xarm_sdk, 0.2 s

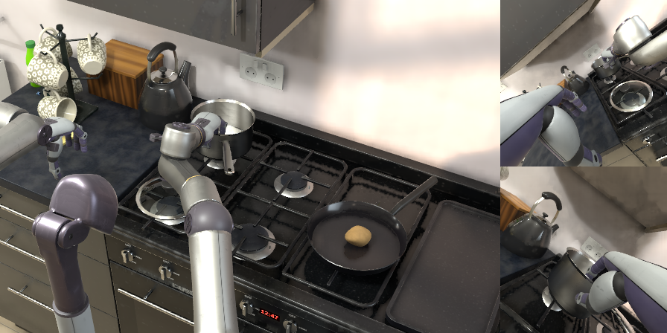R 807 -88 140, 40 -13 -91, 87 -26 42, 0, tips 17 46 136, 23 62 137, 5 60 137, -13 68 133. L 568 210 243, 13 -5 -99, -94 32 -14, 79, tips 16 -3 137, 27 -99 138, 5 -99 138, -16 -100 134. Camera -685 -311 1272, 78 6 -63, 9 -100 2
right.set_servo_cartesian([807.0, -87.9, 140.3, 155.2, 0.5, 73.0])
right.set_gripper_position(0)
right.move_thumb(17.2, 45.7, 136.0)
right.move_index(23.4, 61.7, 136.8)
right.move_middle(5.5, 59.6, 137.2)
right.move_ring(-13.3, 68.1, 133.3)
left.set_servo_cartesian([568.2, 210.3, 243.0, -171.8, 0.0, -108.7])
left.set_gripper_position(639)
left.move_thumb(16.2, -3.3, 137.0)
left.move_index(26.9, -99.0, 137.8)
left.move_middle(5.5, -99.4, 138.3)
left.move_ring(-16.2, -99.7, 134.2)

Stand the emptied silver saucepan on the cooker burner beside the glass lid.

right.set_servo_cartesian([833.4, -81.7, 125.4, 154.1, 0.2, 76.0])
right.move_thumb(20.6, 76.1, 120.7)
right.move_index(22.6, 46.0, 130.3)
right.move_middle(5.5, 50.4, 132.2)
right.move_ring(-13.4, 65.5, 132.4)
left.set_servo_cartesian([567.9, 210.4, 243.1, -171.8, -0.1, -108.7])
left.set_gripper_position(642)
left.move_thumb(16.2, -3.5, 137.0)
left.move_index(27.3, -99.0, 137.8)
left.move_middle(5.5, -99.1, 138.3)
left.move_ring(-15.8, -99.9, 134.2)
